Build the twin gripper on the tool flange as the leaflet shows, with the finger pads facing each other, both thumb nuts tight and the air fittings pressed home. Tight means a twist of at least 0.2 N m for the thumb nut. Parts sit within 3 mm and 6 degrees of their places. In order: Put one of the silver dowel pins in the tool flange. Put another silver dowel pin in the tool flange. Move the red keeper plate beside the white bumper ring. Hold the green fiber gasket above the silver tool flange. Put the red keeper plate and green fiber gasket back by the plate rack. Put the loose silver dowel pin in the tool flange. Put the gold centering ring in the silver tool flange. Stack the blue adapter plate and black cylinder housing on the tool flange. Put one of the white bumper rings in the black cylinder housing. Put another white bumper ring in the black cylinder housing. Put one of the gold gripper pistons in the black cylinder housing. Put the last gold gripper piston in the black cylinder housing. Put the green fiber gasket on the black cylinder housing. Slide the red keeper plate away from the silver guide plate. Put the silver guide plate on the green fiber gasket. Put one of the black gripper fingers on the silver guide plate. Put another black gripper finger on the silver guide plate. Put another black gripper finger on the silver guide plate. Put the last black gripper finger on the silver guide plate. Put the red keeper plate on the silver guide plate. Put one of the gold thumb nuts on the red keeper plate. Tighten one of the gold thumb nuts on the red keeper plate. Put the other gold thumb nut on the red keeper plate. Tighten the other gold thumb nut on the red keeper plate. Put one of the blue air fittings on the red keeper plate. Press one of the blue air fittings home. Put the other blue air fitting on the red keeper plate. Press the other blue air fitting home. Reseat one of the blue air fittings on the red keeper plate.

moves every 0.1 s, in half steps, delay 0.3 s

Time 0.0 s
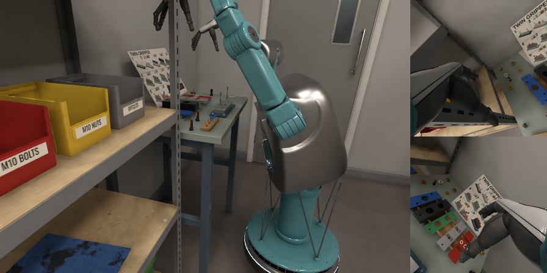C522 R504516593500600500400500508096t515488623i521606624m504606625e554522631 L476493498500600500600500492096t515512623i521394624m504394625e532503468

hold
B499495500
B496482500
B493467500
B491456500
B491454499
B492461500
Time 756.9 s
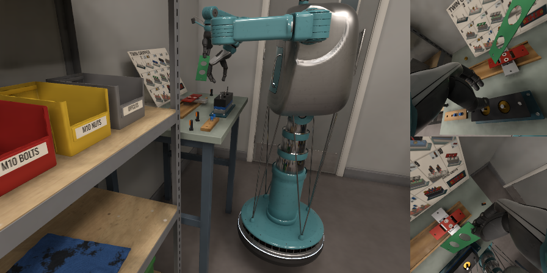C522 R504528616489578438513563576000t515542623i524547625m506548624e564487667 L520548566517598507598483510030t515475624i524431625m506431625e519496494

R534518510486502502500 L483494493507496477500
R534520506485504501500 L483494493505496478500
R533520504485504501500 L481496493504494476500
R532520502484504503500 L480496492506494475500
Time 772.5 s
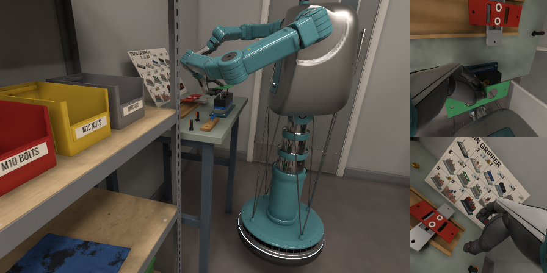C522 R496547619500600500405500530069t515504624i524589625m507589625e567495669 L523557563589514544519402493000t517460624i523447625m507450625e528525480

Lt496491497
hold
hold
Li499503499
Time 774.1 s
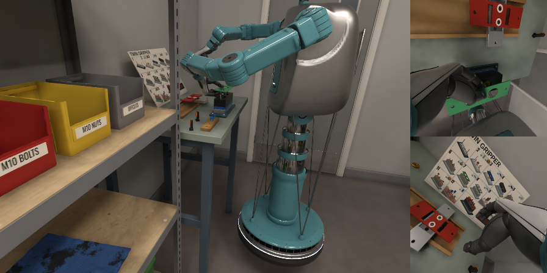C522 R496547619500600500405500530069t515504624i524589625m507589625e567495669 L523559563588514545519402493000t516460624i523447625m507449625e529526479

L500500500502502504500
L501500502499502503500
hold
L498500501501500502500
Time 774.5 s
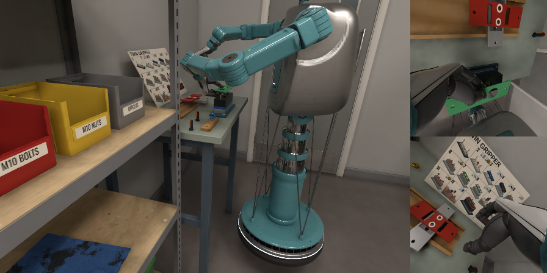C522 R496547619500600500405500530069t515504624i524589625m507589625e567495669 L523559563588515544520402492000t516460624i523447625m507449625e529526479

L499502498
L499502498504500503500
L500502500
L500502500502500504500
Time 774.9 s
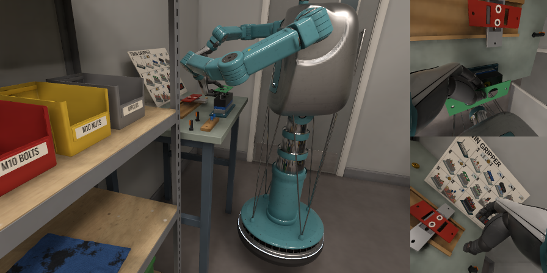C522 R496547619500600500405500530069t515504624i524589625m507589625e567495669 L523559563588516544522403492000t516460624i523447625m507449625e528525480

L500504500502500504500
hold
L502502499501500502500
L502502499501500502500
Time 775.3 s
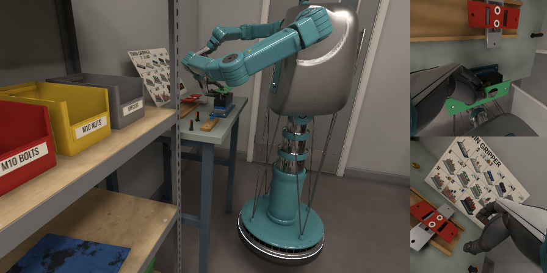C522 R496547619500600500405500530069t515504624i524589625m507589625e567495669 L523560563588517544524403490000t516460624i523447625m507449625e529526479

hold
hold
L500502500502500504500
L500504500503500507500
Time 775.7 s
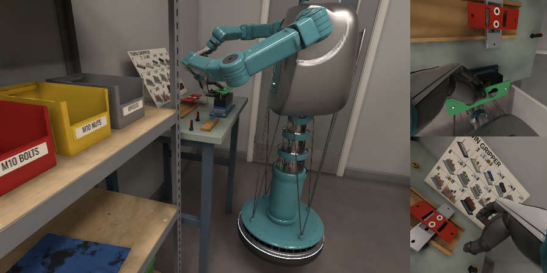C522 R496547619500600500405500530069t515504624i524589625m507589625e567495669 L523560563588518544525404490000t516460624i523447625m507449625e529526478

L502504499504500509500
L502502499504500509500
L502504499503500507500
L500504500503500507500
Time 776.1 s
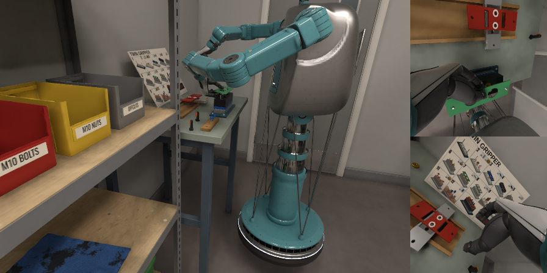C522 R496547619500600500405500530069t515504624i524589625m507589625e567495669 L523560563587521544529405488000t516460624i523447625m507450625e529526477

L500504500503500507500e499496489
L502504499503500507500
R499500498 L502504499504500505500i500502499
hold
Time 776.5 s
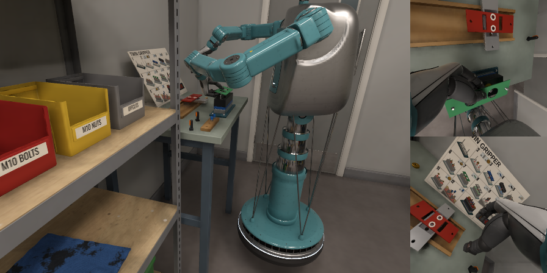C522 R496547619500600500405500530069t515504624i524589625m507589625e567495669 L523561563586525545535407485000t516460624i523447625m507450625e530526475

hold
hold
Lt498495498i500501499m500501499
L500502500t501500500i499500500m500499500
Lt500501500i500499500
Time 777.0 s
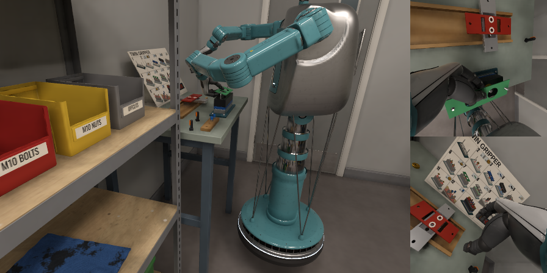C522 R496547619500600500405500530069t515504624i524589625m507589625e566495669 L523561563585527546538409483000t516460624i524446625m507450625e530526473

Lt500501500i500498500m500498500
Lt499502500i500498500m500497500
Lt499502499i500497500m500495500
Lt499505500i500495501m500487501
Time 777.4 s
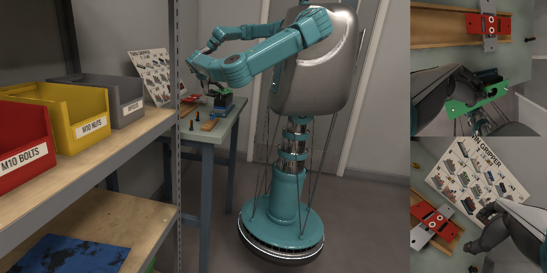C522 R496547619500600500405500530069t515504624i524589625m507589625e566495669 L523561563585527545538409483000t517462625i523445625m507450625e530526473

Lt498505499m500485501
Lt499504500m500483503
L501506497t499500500m500483504
L500508496t500500501i500499500m500482505
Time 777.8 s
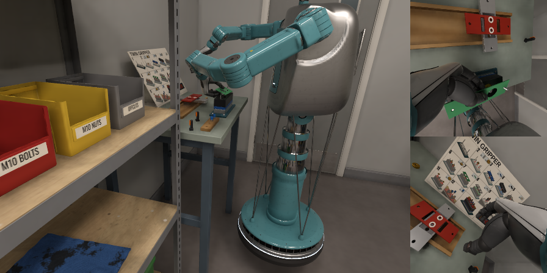C522 R496547619500600500405500530069t515504624i524589625m507589625e566495669 L523560563585527546538409483006t516466625i523441625m506449622e530526473

L496510495t500499500m500481505
L492510493m500481505
L489510492m500480505
L486512489t500501500m500481505
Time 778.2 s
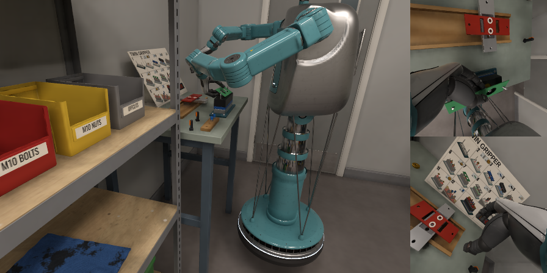C522 R496547619500600500405500530069t515504624i524589625m507589625e566495669 L523560563585527546538409483011t515468625i523439626m506444622e530526473

L483512488m500481505
R500500500 L486510489
L486508489m499489504
L481508489497500499500m499490504
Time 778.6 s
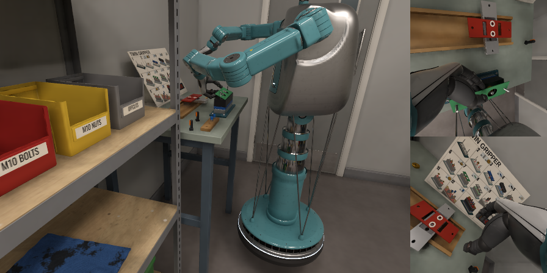C522 R496547619500600500405500530069t515504624i524589625m507589625e566495669 L520560562585527546538409483016t515468624i523439626m507435625e529525473

L479510488m499491504
L481506489m500495502
L481500489m500508498
L478496491m501512497
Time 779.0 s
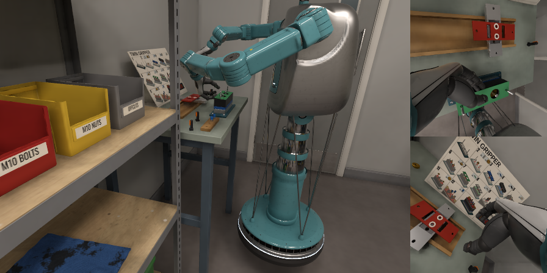C522 R496547619500600500405500530069t515504624i524589625m507589625e566495669 L516562559585527545537409484021t515468625i523439626m506426629e529525474

L475494490m500511497
L480494492
L492496497
hold
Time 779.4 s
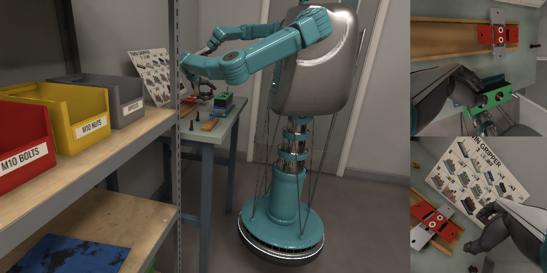C522 R496547619500600500405500530069t515504624i524589625m507589625e566495669 L512561557585527545537409484017t515468625i523439626m506434627e528524475

hold
hold
R498502496 L498494501500504504500t500503500i500497500m500497500
R496502491 L498486501503508510500
R494504483 L496480502505514515500
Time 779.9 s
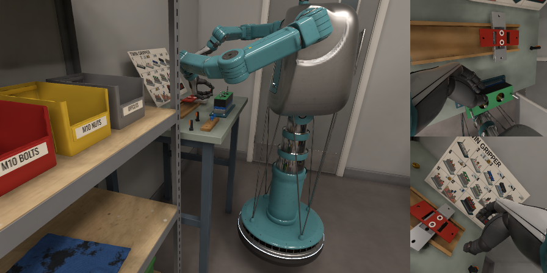C522 R496547619500600500405500530069t515504624i524589625m507589625e566495669 L510561556585527545537409484015t515468625i523439626m506438626e528523476

R492504479 L496478500505518520500t500501500
R492506479500502500500 L497474499503520521500
R491506478 L498474496503518521500
R491506478 L497476495505518520500
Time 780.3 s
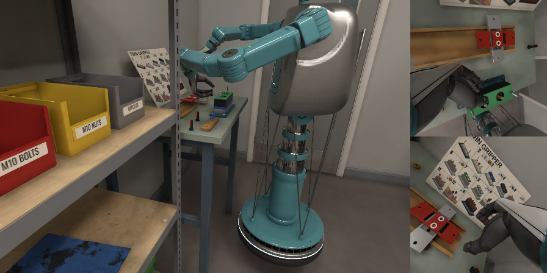C522 R496547617500600500405500530069t515504624i524589625m507589625e565495668 L510558556586532541542412480020t515471625i523436625m506435626e527521476

R491508478e481498485 L498476492505520520500
R491508478 L499480489505520520500
R491508478 L498482487506518522500
R492508479 L498482486506518522500
